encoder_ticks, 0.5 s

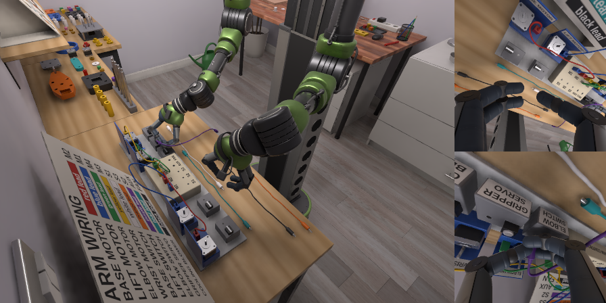R joints -30 -11 80 -72 -49 -42, 495 -92 853, 62 22 -76, -54 81 -21, 0, tips 0 -6 127, 12 -1 127, -12 12 131. L joints 22 -4 104 50 -92 103, 463 258 979, 7 -16 -98, 48 -86 18, 17, tips 0 18 130, 12 -17 130, -12 -16 130. Torso joints 795. Base. Camera 722 606 1502, -43 -57 -70, -81 59 2
1708,1926,2964,1229,1490,1575,0,0,-6,127,12,-1,127,-12,12,131,2297,2008,3233,2614,1000,3222,17,0,18,130,12,-17,130,-12,-16,130,795,0,0,2048

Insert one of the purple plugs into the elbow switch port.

1709,1925,2960,1231,1490,1570,1,0,9,117,12,-8,122,-12,-5,122,2296,2008,3234,2614,999,3224,18,0,18,130,12,-17,130,-12,-17,130,794,0,0,2048
